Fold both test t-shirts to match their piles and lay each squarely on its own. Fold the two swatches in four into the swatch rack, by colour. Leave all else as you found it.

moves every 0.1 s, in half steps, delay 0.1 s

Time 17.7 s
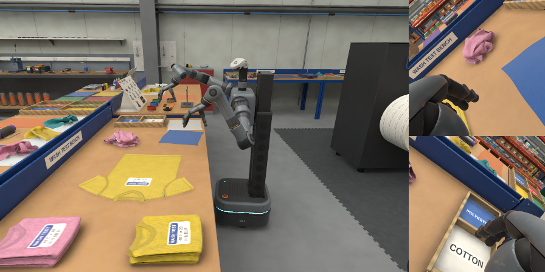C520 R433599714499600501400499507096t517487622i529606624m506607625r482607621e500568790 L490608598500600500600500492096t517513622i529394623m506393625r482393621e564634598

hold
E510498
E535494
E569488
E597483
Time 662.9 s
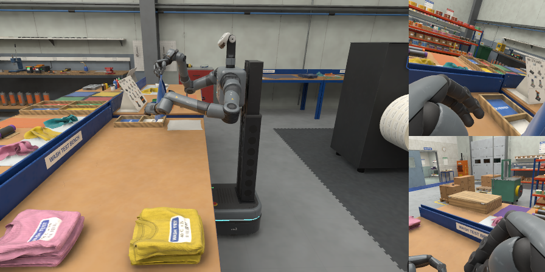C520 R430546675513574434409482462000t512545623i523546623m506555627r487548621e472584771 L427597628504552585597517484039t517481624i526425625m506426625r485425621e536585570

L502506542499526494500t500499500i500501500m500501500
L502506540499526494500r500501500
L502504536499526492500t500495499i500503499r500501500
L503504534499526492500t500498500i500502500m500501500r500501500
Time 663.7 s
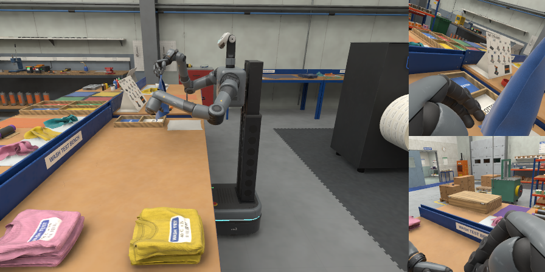C520 R430546675513574434409482462000t512545623i523546623m506555627r487548621e472584771 L429600643541551576586507449032t517477623i526429625m506427625r485427621e517588577

L510506525500510496500e485498505
L512504525500504500500
L514504523
L516504522
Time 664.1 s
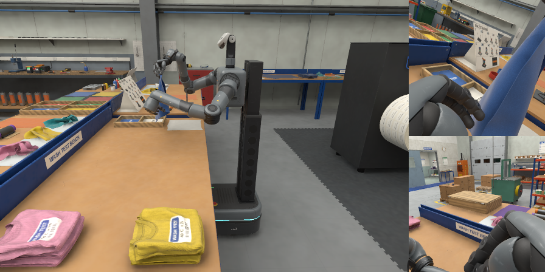C520 R429546675513574434409482462000t512545623i523546623m506555627r487548621e472585771 L431601649549550571581504442034t517478623i526428625m506428625r485428621e513588578

L516506522
L516506520
L513504515
L509502511
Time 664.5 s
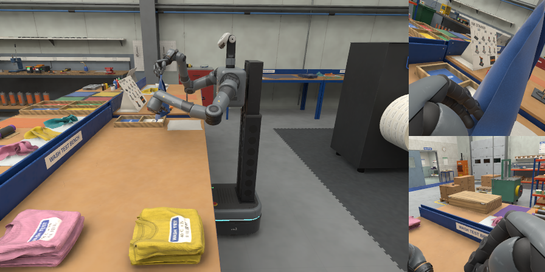C520 R430546675513574434409482462000t512545623i523546623m506555627r487548621e472585771 L435602654549550571581504442034t517478623i526428625m506428625r485428621e515589578

hold
L502500502
hold
hold
Lt500498500i500504500m500503500r500503500
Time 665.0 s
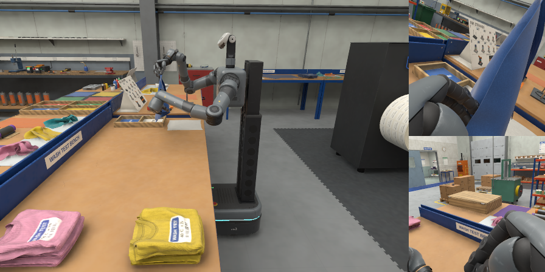C520 R430546675513574434409482462000t512545623i523546623m506555627r487548621e472585771 L436603655549550571581504442034t517478623i526428625m506428625r485428621e516590578

Lt500497500i500503500m500501500r500504500
Lt501487497i499508498m500504499r500504500
Lt500497500i500502500m500503500
Lt501493499i500506499m500503500
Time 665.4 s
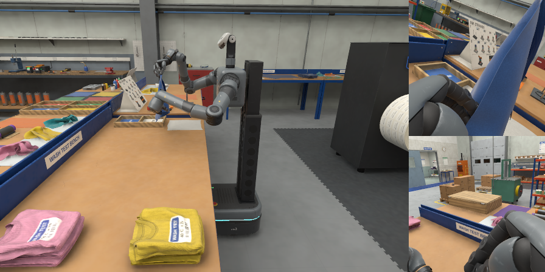C520 R430546675513574434409482462000t512545623i523546623m506555627r487548621e472585771 L436603655549550571581504442022t517471622i525434624m506431624r486432621e516590578

Lt499504502i500498501m500501501
Lt500497500i500502500m500501500r500504500
Lt500502501m500502500r500502500
Lt500496499i500503499r500503500
Lt501487496i499507498m500505498
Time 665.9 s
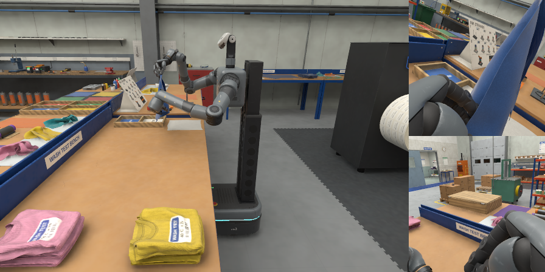C520 R430546675513574434409482462000t512545623i523546623m506555627r487548621e472585771 L436603655549550571581504442019t517470623i525436624m506434625r486435621e516590578

Lt500499500i500500501m500501500
Lt501494499i500503500m500502500
Lt499506502i500498501m500500501r500502500
Lt499501501i500502500m500504500r500504500
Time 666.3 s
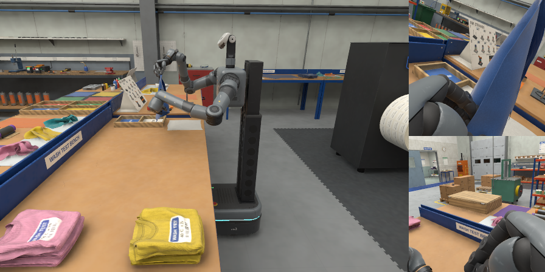C520 R430546675513574434409482462000t512545623i523546623m506555627r487548621e472585771 L436603655549550571581504442011t517465622i525439624m506436624r486436621e516590578

Lt500499500i500502500m500501500r501506500
Lt501487496i499508498m500504499r500505500
Lt500501500i500501500m500500501r500502500
Lt500495498i500503499m500503499r500503500
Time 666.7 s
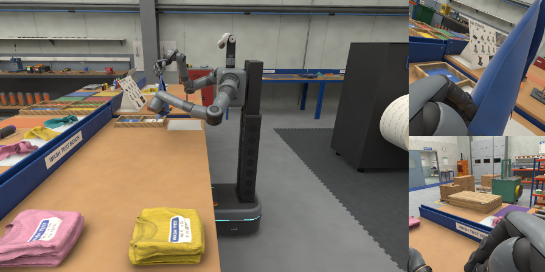C520 R430546675513574434409482462000t512545623i523546623m506555627r487548621e472585771 L436603655549550571581504442005t517462622i524442624m506439624r486442621e516590578

Lt501490496i500506497m500504498r500503500
Lt503478491i499512495m500508497
Lt503477489i499513494m500507497
Li499514494
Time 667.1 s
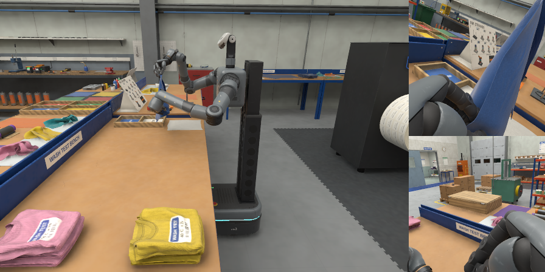C520 R430546675513574434409482462000t512545623i523546623m506555627r487548621e472585771 L436603655549550571581504442000t517458620i524444623m506444623r487445621e516590578

R500498500 Lt504478489i499515494m500506498r500501500
hold
Li499516493r500502500
Lt505478489i499517493m500507497r500502500
hold
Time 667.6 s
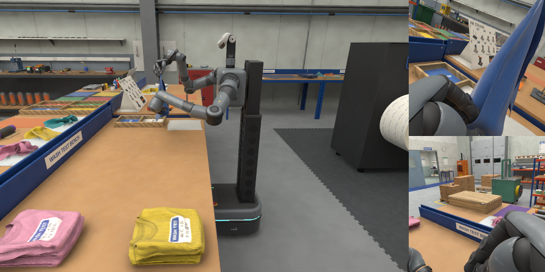C520 R430546675513574434409482462000t512545623i523546623m506555627r487548621e472584771 L436603655549550571581504442000t516456620i524444623m506444623r487447621e516590578

Lt505477489
Lm500507497r500501500
Li499517493
Lt505477488i499518493m500508497r500501500
Li498518492
R493500505502498500500 L498494502498496500500t505476488i498519492r500501500
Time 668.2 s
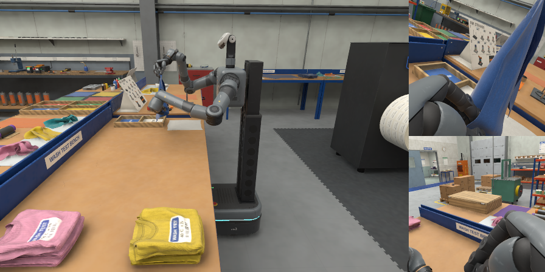C520 R430546675513574434409482462000t512545623i523546623m506555627r487548621e472584771 L436603655549550571581504442000t516456621i524444624m506445624r487448621e516590578

R483502514506496503500 L495488508496492504500m500508496
R472502523510496505500 L493478513491486505500r500501500
R463504531514494505500 L488472519489480507500t505475487m500509496r500501500
R460508534516492506500 L486468521487478509500
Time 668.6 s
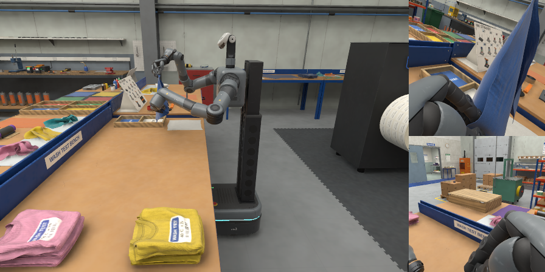C520 R425546679513578438411482459000t512545623i523546623m506555627r487548621e471583772 L434599657542555573585504448000t516455621i524445625m506445624r487449621e517588576

R460512534516492506500 L486468523487478509500
R460512534515492508500 L488468525487478507500i498519491
R458508534515492508500 L490470525487478507500
R460510534515492508500 L491470525487476509500
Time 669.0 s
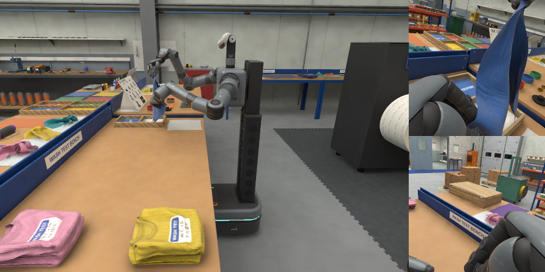C520 R416549686513585448415483451000t512545623i523546623m506555627r487548621e470578774 L431593662526564572593505462000t515455621i524445625m506445624r487450621e517581573

R464512535515494508500 L493472525489478509500
R464514535515494508500 L497474528489478509500
R464514535514492505500 L499476528487478509500
R464514535514492505500 L501478530485478505500
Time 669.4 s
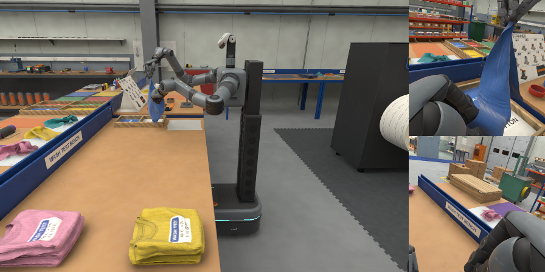C520 R408552694511591459418484444000t512545623i523546623m506555627r487548621e470574776 L429587668510572569597508478000t515455621i524445625m506445624r487450621e516574571

R466514535513494507500 L503478530486478503500
R466514535513494509500 L505476533484478500500
R468516535511494509500 L505476533484480498500
R469516533511494509500 L503478532484480498500
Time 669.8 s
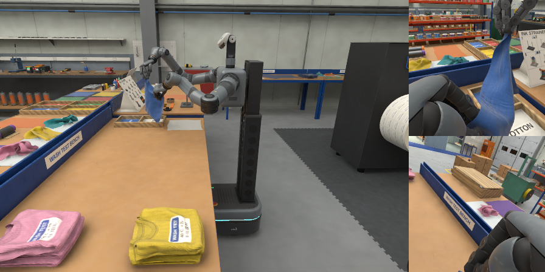C520 R400555702508595468422486439000t512545623i523546623m506555627r487548621e469571777 L430582674499580561599507492000t516455621i524445625m506445624r487450621e509573574

R469518533511494507500 L501476532482480498500
R471518533511494507500 L501476534482480498500
R471520533511494509500 L502478536482480498500
R471520533511494509500 L504480539482480498500
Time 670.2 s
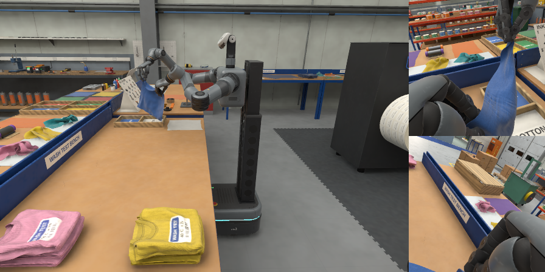C520 R394560709504597477426487434000t512545623i523546623m506555627r487548621e469570777 L430578681491587549600506507000t515455621i524445625m506445624r487450621e497571581

R472522535511494507500 L504480539484480498500
R472522535513494507500 L504480539484480500500
R473522533513494509500 L504482539482480498500
R475524532511494509500 L504484539482478498500
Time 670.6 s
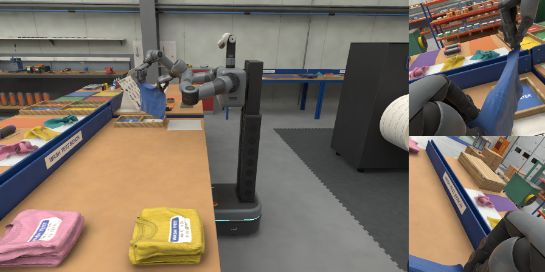C520 R387565717499599485430489429000t512545623i523546623m506555627r487548621e469568778 L430574689485592536597507521000t515455621i524445625m506445624r487450621e483566593

R477526532511494509500 L504484541482480498500e453462568
R479522528509494507500 L505488535484484498500e464458559
R484516523508496505500 L506492525490488499500e478466540
R491510513 L503496510494494499500e490478519
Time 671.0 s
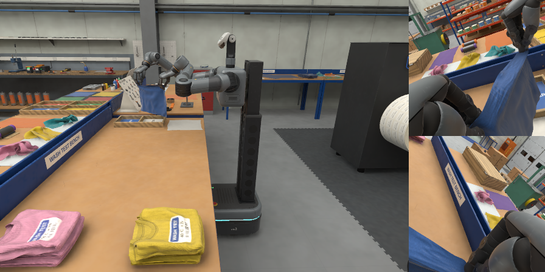C520 R383570723494600492434490425000t512545623i523546623m506555628r487548621e470568779 L431571697482596522594509534000t515454621i524443625m506445624r487450621e473558607

L502498500498498500500
hold
R498498502
hold
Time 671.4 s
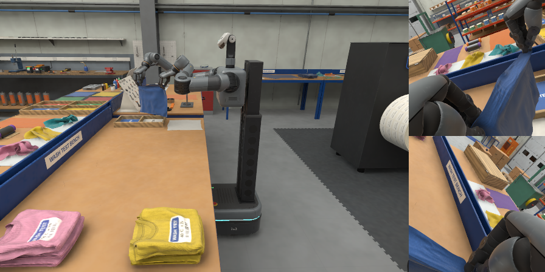C520 R382570724493600493434491425000t512545623i523546623m506555628r487548621e470568779 L431570698482596521593510536000t516454621i524443625m506445624r487450621e471555610

hold
hold
hold
hold
